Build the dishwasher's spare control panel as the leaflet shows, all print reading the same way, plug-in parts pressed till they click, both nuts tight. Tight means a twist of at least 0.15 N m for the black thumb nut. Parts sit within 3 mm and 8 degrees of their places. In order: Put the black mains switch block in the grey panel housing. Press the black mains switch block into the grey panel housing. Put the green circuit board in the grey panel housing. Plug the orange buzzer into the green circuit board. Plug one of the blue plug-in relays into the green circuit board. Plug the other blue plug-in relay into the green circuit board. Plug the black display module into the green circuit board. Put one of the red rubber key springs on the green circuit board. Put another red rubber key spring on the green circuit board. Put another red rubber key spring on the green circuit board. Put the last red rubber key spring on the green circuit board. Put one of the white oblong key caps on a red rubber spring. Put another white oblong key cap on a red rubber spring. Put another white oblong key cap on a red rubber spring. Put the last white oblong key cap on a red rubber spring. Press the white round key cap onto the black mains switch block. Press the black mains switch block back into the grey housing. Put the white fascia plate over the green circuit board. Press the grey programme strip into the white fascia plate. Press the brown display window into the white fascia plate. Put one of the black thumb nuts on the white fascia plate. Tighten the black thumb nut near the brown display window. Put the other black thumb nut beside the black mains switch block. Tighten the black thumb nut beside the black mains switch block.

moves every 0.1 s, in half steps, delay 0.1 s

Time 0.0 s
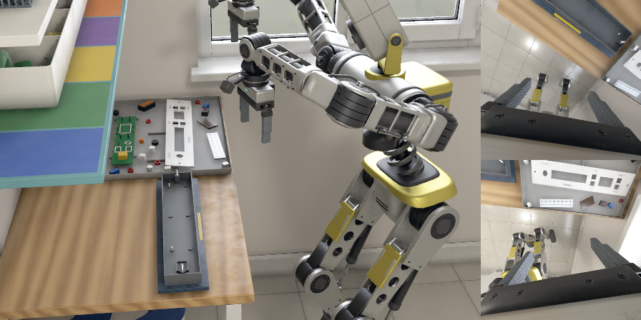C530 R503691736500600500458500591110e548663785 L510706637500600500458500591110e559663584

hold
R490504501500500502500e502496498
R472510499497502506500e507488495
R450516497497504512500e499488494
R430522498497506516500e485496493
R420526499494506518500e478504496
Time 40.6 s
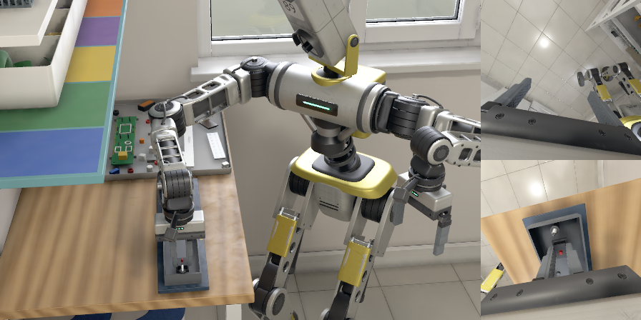C530 R467761576501600499401501489021e455704647 L593721547500600500449500586110e654689578

hold
hold
hold
hold
R500502498
R498506498
R500508500
R500510500
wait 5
R500512498
R500516498
R500518500
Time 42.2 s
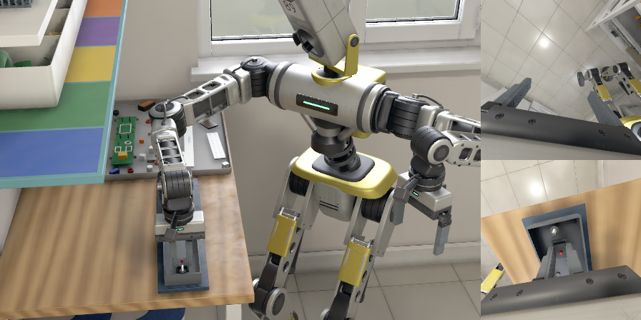C530 R467761575501600500401501489021e455705647 L593721547500600500449500586110e654689578

R500522500
R500524500
R500526502
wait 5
R500520502
R500514502
R498508502
R498502502
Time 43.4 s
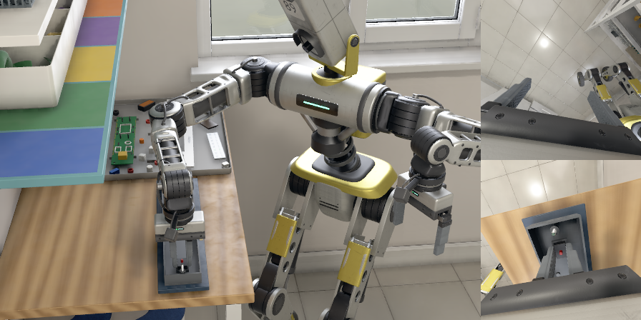C530 R467761575501600499401501489021e455705647 L593721547500600500449500586110e654689578

R498500502
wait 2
R498500502502500500509
hold
R498498500
R498494500
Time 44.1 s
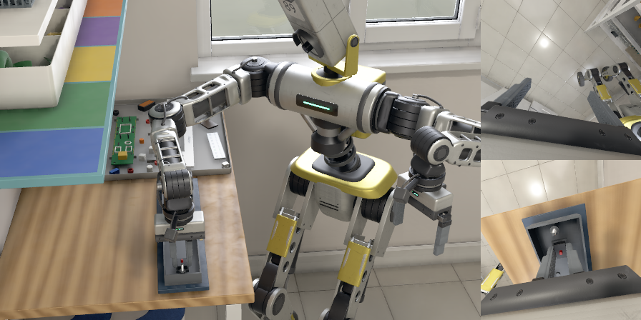C530 R467761576501600500401501489021e455705647 L593721547500600500449500586110e654689578

R498492500500500500509
R498490500
hold
hold
hold
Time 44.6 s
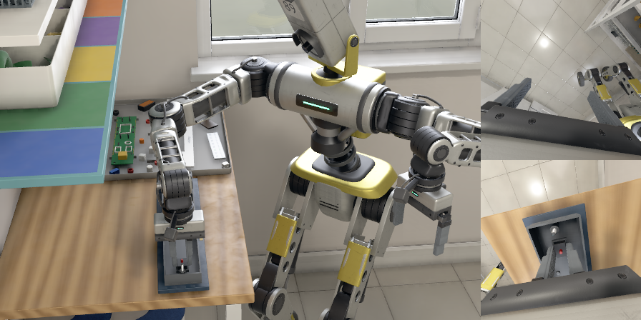C530 R467761576501600500401501488022e455704647 L593721547500600500449500586110e654689578

hold
hold
R498496500500500500515
R498496500500500500510
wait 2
R500494500500500500503
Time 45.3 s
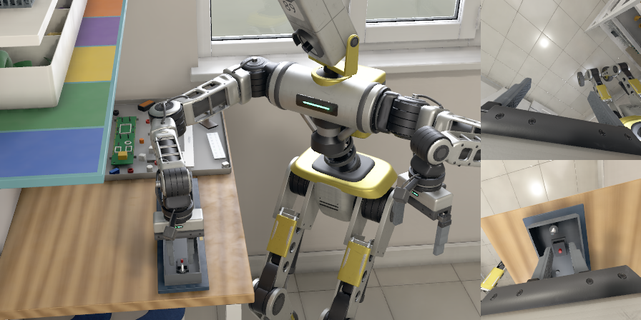C530 R467760575501600500401501488032e455704647 L593721547500600500449500586110e654689578

R498478500
R498454500500502502505
R498434500
R497440506500508500507
R498466518502520500500
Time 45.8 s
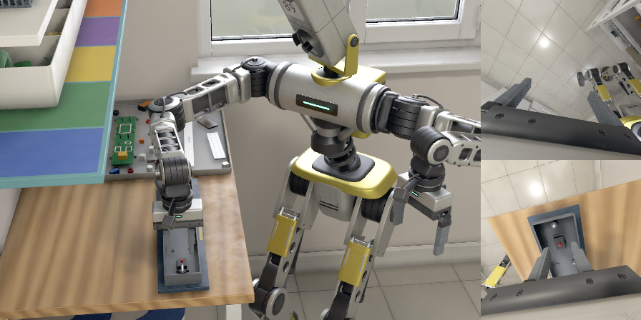C530 R466749576500600500400500490047e454699647 L593721547500600500449500586110e654689578

R498486526502528500506e484488519
R497492528500530500500
R497492528500530500506
R495494528500530500500
R495492528500530500507
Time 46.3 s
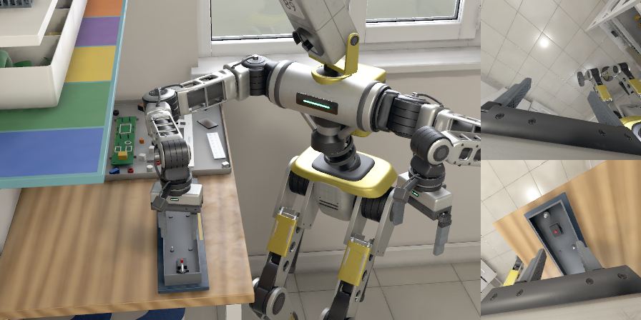C530 R466745583500600500401500516059e450697653 L593721547500600500449500586110e654688578

R497492528500530500500
R497494528500528500506
R495494530500528498500
R496494526500526498503
R496496520502520500500
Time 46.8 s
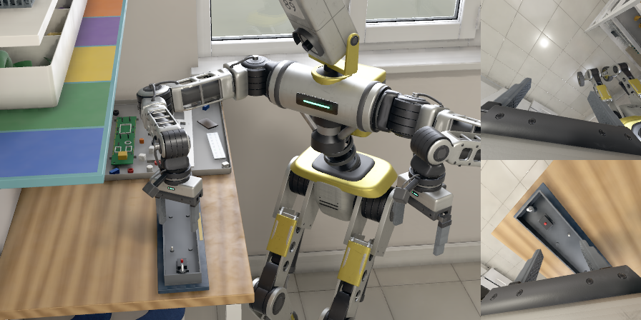C530 R464743590500600500410500543075e446697660 L593721547500600501449500586110e654688578

R499498512502512500500
R499500506500506500500
hold
R500500500
hold
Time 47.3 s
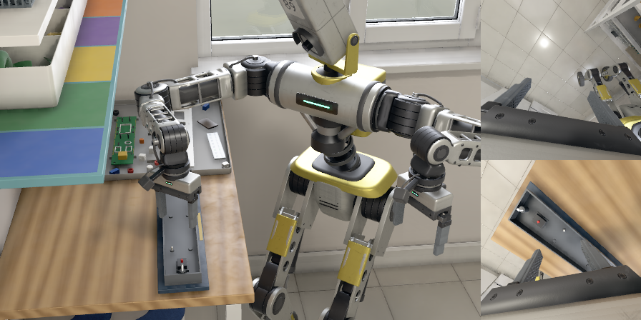C530 R464742593500600500413500550075e445698662 L593721547500600500449500586110e654688578

hold
R499500508500506500500
R498502520500514500500
R495502534500522500500
R492502541500528500500e482496539
R490502543500532500500
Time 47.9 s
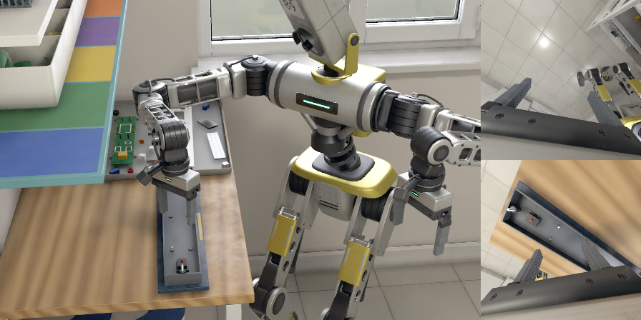C530 R463743598500600500420500560075e443698665 L593721547500600500449500586110e654688578

R490500543500532500500
R492498543500532498500
R494500544500532498500
R496498542502530500500
R496498544502530500500
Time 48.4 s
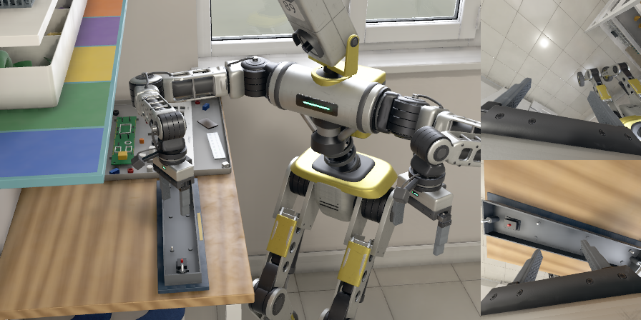C530 R461743610500600499442501582075e439698677 L593721547500600500449500586110e654689578

R496498544500532500500
R494500544500532500500
R492500541500530500500
R492500541502530500500
R492498543502532498500
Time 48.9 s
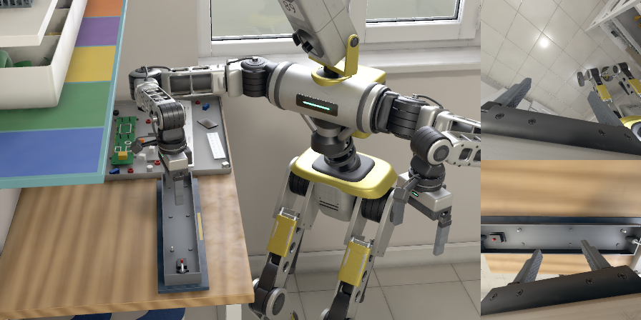C530 R460742621500600500468500595075e437698688 L593721547500600501449500586110e654689578

R494498544500530500500
R495500536500524500500
R496500524500518500500
R497500512500510500500
hold
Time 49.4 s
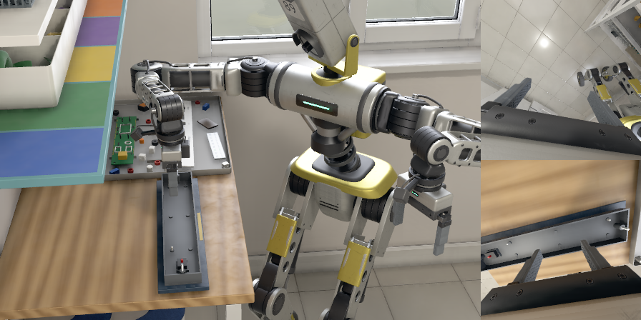C530 R458742631500600500491500600075e437698698 L593721547500600500449500586110e654689578

hold
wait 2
B500500497
B500500487
B500500473
R500502502 L498500500 B500500460
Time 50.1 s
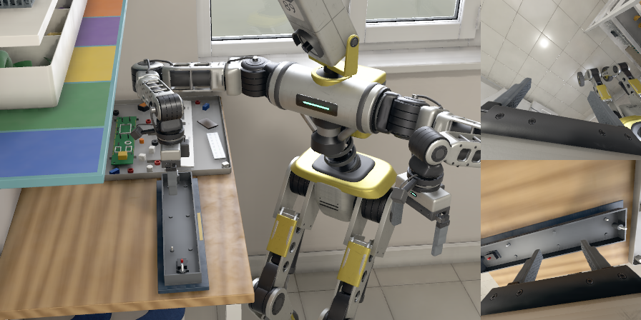C530 R458742632500600500493500600075e437698701 L591721547500600500450500587110e652689577

B500500448
R500500502 L498500500 B500500439
B500500432
R500500502 B500500428
B500500426
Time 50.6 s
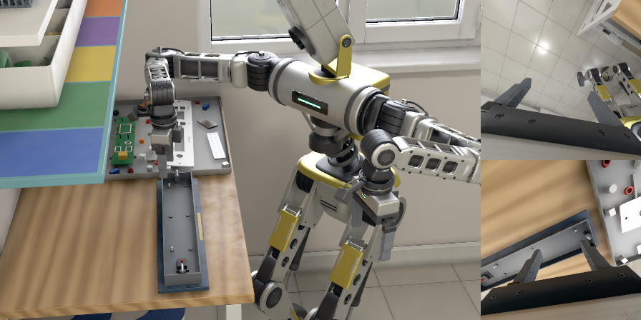C530 R451742655500600500513500599075e445698726 L564721544500600500469500595110e631689561

B500500427
B500500432
B500500439
L500500500 B500500449
B500500460
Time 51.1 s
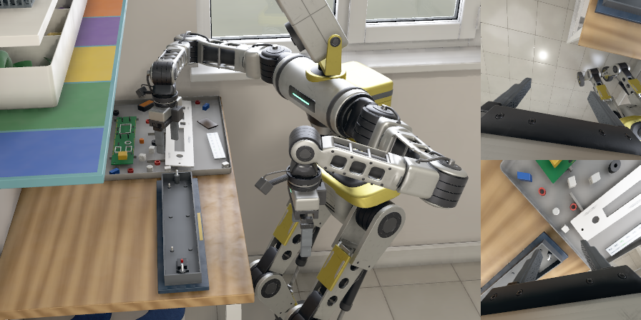C530 R450742685500600500538500592075e463698756 L530721549501600500494500600110e598689548

R500500498 B500500473
L502500500 B500500487
R498500498 L504500498
L502500498
hold
